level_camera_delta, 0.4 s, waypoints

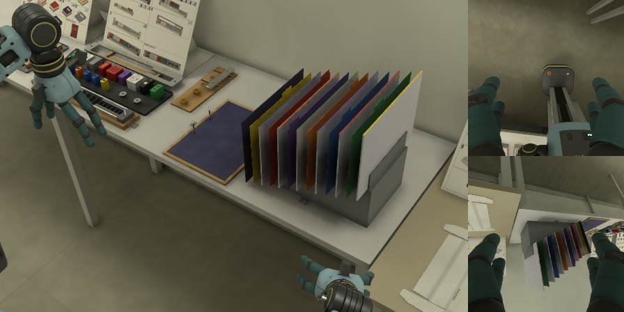R 134 970 702, 4 65 76, -96 -18 21, 112, tips 19 -66 131, 19 66 131, -19 66 131, -19 -66 131. L -374 717 902, 0 100 0, 88 0 -48, 112, tips 19 66 131, 19 -66 131, -19 -66 131, -19 66 131. Base. Camera 1211, -5 67 74, 100 7 0

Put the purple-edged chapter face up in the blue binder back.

R476549512551504473500t500500500i500500500m500500500r500500500 L499500500500500500500
